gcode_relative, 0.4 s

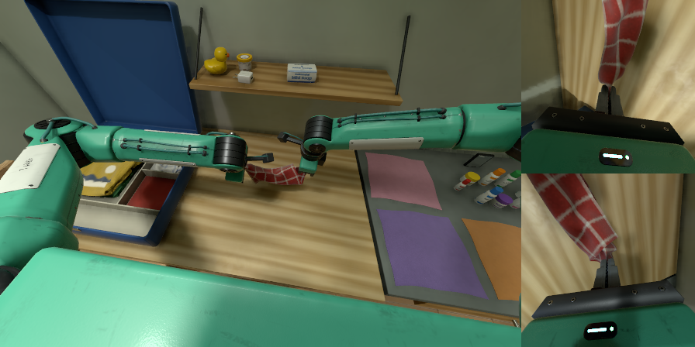R 575 -73 131, 28 1 -96, 96 -11 27, 2. L 535 141 141, 50 5 -86, -86 0 -50, 3. Base. Head 9 52. Camera 130 12 645, 61 9 -79, 15 -99 0

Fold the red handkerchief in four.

T1 G91 G1 X-0.1 Y1.0 Z0.1 A0.0 B0.0 C0.0 S0.0
T2 G91 G1 X0.0 Y0.0 Z0.0 A0.0 B0.0 C0.0 S0.0
